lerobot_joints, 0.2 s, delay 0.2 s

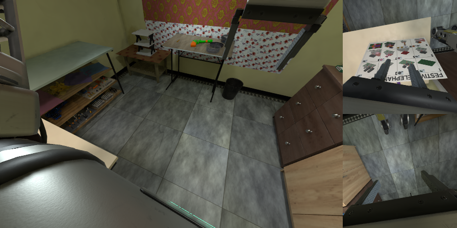R joints 104 11 -70 77 -81 114 -110, 444 -25 1219, 0 0 -100, 0 100 0, 110. L joints -52 147 -107 107 61 77 -162, 23 590 1112, 0 0 -100, -36 -93 1, 50. Torso joints 474. Base. Head 25 50. Camera 109 32 1342, 58 27 -77, 42 -91 0
{"right_j1.pos": 104.0, "right_j2.pos": 11.4, "right_j3.pos": -70.4, "right_j4.pos": 76.7, "right_j5.pos": -80.8, "right_j6.pos": 114.4, "right_j7.pos": -110.3, "right_grip.pos": 100, "left_j1.pos": -52.3, "left_j2.pos": 146.5, "left_j3.pos": -107.4, "left_j4.pos": 106.7, "left_j5.pos": 61.2, "left_j6.pos": 76.8, "left_j7.pos": -162.4, "left_grip.pos": 45, "t1.pos": 473.8, "forward.pos": 0.0, "left.pos": 0.0, "turn_left.pos": 0.0, "pan.pos": 25.1, "tilt.pos": 50.0}

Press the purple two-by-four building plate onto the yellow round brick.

{"right_j1.pos": 104.1, "right_j2.pos": 11.1, "right_j3.pos": -70.5, "right_j4.pos": 76.6, "right_j5.pos": -80.7, "right_j6.pos": 114.5, "right_j7.pos": -110.1, "right_grip.pos": 100, "left_j1.pos": -52.0, "left_j2.pos": 146.1, "left_j3.pos": -107.6, "left_j4.pos": 106.4, "left_j5.pos": 61.1, "left_j6.pos": 76.8, "left_j7.pos": -162.6, "left_grip.pos": 45, "t1.pos": 473.8, "forward.pos": -6.2, "left.pos": 0.1, "turn_left.pos": 0.0, "pan.pos": 25.0, "tilt.pos": 50.0}
